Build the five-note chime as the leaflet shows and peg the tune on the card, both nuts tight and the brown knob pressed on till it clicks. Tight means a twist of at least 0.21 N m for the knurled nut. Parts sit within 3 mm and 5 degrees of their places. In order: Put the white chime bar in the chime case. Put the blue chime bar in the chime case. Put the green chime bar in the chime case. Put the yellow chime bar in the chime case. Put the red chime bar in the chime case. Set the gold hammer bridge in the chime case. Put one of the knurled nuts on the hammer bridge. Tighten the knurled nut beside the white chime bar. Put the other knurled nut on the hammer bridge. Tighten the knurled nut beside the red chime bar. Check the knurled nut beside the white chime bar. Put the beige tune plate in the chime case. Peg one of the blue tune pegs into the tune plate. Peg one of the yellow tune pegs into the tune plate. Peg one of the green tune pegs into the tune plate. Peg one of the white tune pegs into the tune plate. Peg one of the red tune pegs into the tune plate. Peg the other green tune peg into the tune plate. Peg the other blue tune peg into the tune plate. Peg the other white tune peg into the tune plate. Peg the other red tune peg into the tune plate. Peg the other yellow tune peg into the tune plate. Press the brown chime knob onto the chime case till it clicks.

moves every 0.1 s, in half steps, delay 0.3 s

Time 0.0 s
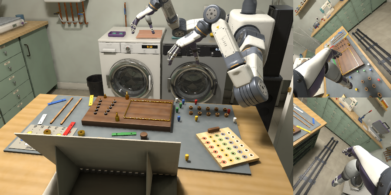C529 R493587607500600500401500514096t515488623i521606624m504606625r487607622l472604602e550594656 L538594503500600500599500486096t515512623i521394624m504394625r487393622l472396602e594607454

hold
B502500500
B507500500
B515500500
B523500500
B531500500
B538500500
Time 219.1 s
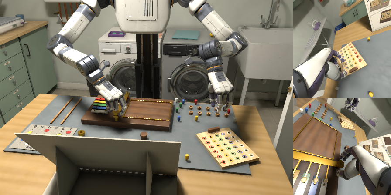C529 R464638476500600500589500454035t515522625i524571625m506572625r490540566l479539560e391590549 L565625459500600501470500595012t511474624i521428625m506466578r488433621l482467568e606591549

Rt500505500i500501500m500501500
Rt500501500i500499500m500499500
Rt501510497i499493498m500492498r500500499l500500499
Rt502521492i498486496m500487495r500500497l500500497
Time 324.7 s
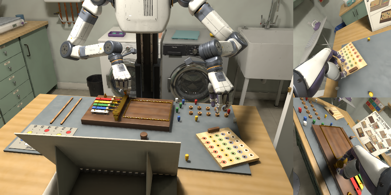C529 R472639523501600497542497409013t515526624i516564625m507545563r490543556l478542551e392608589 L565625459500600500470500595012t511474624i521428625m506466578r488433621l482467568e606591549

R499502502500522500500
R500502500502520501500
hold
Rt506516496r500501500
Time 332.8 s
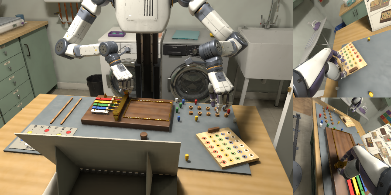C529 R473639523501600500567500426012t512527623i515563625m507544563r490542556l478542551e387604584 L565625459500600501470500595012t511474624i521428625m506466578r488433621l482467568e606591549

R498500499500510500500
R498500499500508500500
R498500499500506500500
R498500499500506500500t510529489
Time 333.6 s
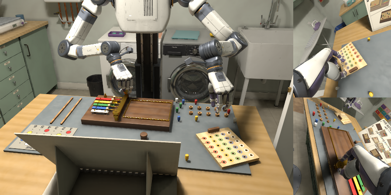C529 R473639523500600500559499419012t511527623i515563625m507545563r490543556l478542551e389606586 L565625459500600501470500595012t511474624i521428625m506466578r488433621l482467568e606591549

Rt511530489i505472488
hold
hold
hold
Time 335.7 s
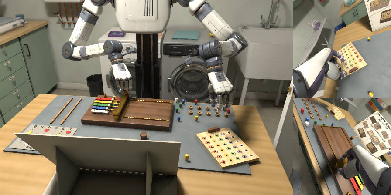C529 R473639523500600500544500410012t513527624i518563625m507545563r490543556l478542551e394609590 L565625459500600501470499595012t511474624i521428625m506466578r488433621l482467568e606591549

Rt515530488
Rt510520494i501479492
Rt503505499i500495499
Rt499499500i500502500
Rt500497500i500504500
Rt501494500i500507500m500500501r500500501l500500501
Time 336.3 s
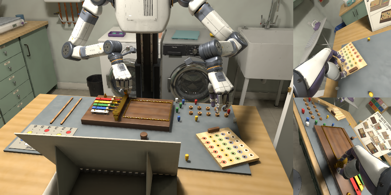C529 R472639523501600500546499411012t515527624i518563625m507545563r490543556l478542551e393609589 L565625459500600501470500595012t511474624i521428625m506466578r488433621l482467568e606591549

Rt502490500i499512500m500499505r500500503l500498504
Rt501493500i498509500m499499506r500497505l501497504
Rm499500506r500498506l500499504
Rt500500501i498501499m499500506r500499503l500500502
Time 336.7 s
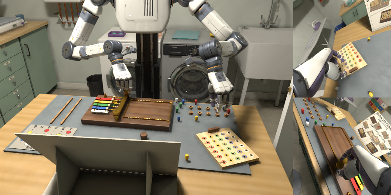C529 R473639523501600500545500411018t514523624i518568626m507545563r490543556l478542551e393609589 L565625459500600501470500595012t511474624i521428625m506466578r488433621l482467568e606591549

Ri499500500m500499505r500500502l500500502
Rt500501500i499500500r500500502
Rr500499503l501500502
Rm500500501r500500502
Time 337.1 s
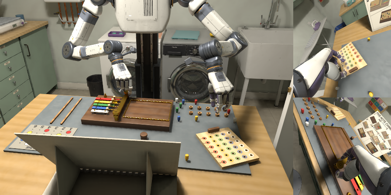C529 R473639523501600500545500411029t515516624i516576625m506544571r490540562l478540556e394609589 L565625459500600501470500595012t511474624i521428625m506466578r488433621l482467568e606591549

R499496502r500500502l500500502
R499492502
R500486500r500500501
R500480500l501500501
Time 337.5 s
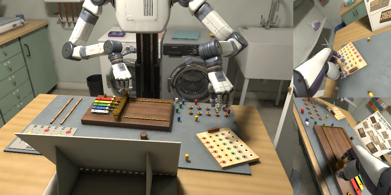C529 R473639523501600500545500411028t515517624i515577625m506543574r490540565l479540558e394609589 L565625459500600501470500595012t511474624i521428625m506466578r488433621l482467568e606591549

R500474500
R500474497500498500500
R500482490500496500500
R497490481500494500500
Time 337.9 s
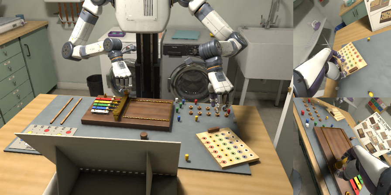C529 R472636523501600500545500411028t515517624i515577625m506543574r490540566l479539559e394609589 L565625459500600501470500595012t511474624i521428625m506466578r488433621l482467568e606591549

R495490472500494500500
R494488464500490500500
R494490457502486501500
R492494448502484501500
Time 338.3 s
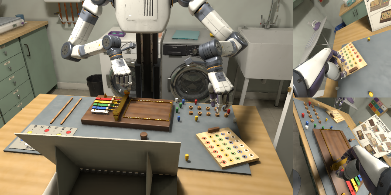C529 R472632521501600500548500412028t515517624i515577625m506543574r490540566l479539559e393609586 L565625459500600501470500595012t511474624i521428625m506466578r488433621l482467568e606591549

R492496445500482500500
R488498443498480499500
R487500445500480500500
R488500443500480500500
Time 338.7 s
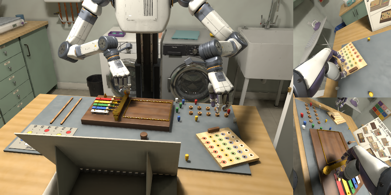C529 R471630512500600501556500417028t515517624i515577625m506543574r490540566l479539559e392606578 L565625459500600501470500595012t511474624i521428625m506466578r488433621l482467568e606591549

R490500444500480500500
R492498445498480499500
R492498445498480499500
R492500445500480500500
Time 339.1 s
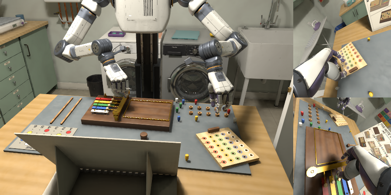C529 R468630500500600500567500426028t515517624i515577625m506543574r490540566l479539559e390602569 L565625459500600501470500595012t511474624i521428625m506466578r488433621l482467568e606591549

R492502445500480500500
R492502445500480500500
R491506447498482499500
R491512450498484499500
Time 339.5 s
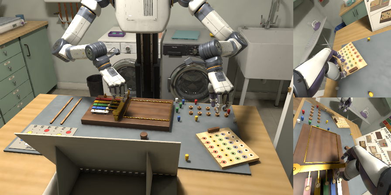C529 R467630491500600500576500435028t515517624i515577625m506543574r490540566l479539559e391598561 L565625459500600501470500595012t511474624i521428625m506466578r488433621l482467568e606591549

R493522461500490500500
R496528475500494500500
R498528486
R499524494
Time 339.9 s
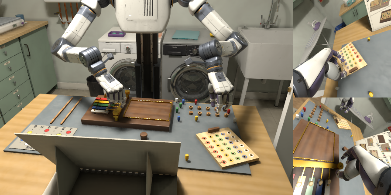C529 R465632479500600500584500446028t515517624i515577625m506543574r490540566l479539559e393595554 L565625459500600501470500595012t511474624i521428625m506466578r488433621l482467568e606591549

R501516498
R501510498
R501506498
hold
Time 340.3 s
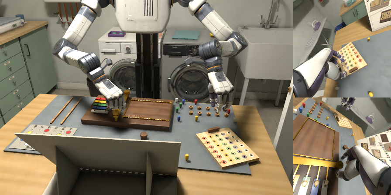C529 R464637476500600500585500447028t515517624i515577625m506543574r490540566l479539559e395596552 L565625459500600501470500595012t511474624i521428625m506466578r488433621l482467568e606591549

R499502502
hold
hold
hold
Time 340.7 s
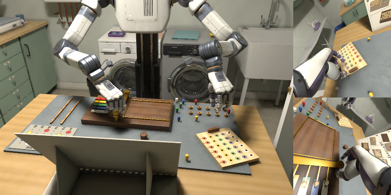C529 R465638476500600500585500447028t515517624i515577625m506543574r490540566l479539559e396596553 L565625459500600501470500595012t511474624i521428625m506466578r488433621l482467568e606591549

R500502497500498500500
R499502494
R499502494500498500500
hold
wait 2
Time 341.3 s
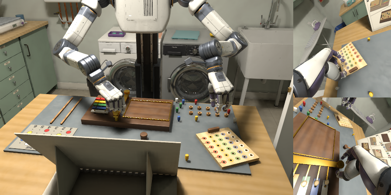C529 R464639476500600500585500448028t515517624i515577625m506543574r490540566l479539559e396596552 L565625459500600501470500595012t511474624i521428625m506466578r488433621l482467568e606591549

Rt500505500i500495500
hold
Ri500495500
Rt500504500i500495500
Ri500495500
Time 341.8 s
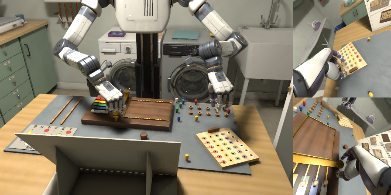C529 R464639475500600500586500448026t515518624i515576625m506543574r490540566l479539559e396596552 L565625459500600501470500595012t511474624i521428625m506466578r488433621l482467568e606591549

Rt500503500i500495500
Rt500504500i500494500
Rt500504500i500494500
Rt500504500i500499499
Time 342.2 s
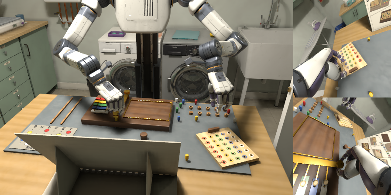C529 R464639475500600500586500448017t515524624i515569626m506543574r490540566l479539559e396596552 L565625459500600501470500595012t511474624i521428625m506466578r488433621l482467568e606591549

Rt501505499i501492498
Rt502516495i503481494m500500497r500501498l500500498
R500500500t503527490i505471488r500500497
Rt503529489i505469487m500500497l500500497
Rt503529489i506469487m500500497r500500497
Rm500500497r500500497l501500498
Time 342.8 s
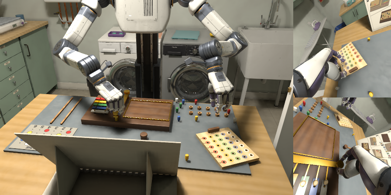C529 R464639475500600500586500448013t515527624i515566626m506543574r490540566l479539559e396596552 L565625459500600501470500595012t511474624i521428625m506466578r488433621l482467568e606591549

Rt504529489m500500497r500500497l501501498
Rm500500497r500500497l501501498
Rm500500497l500500498
Rm500500497r500501497l500500498
hold
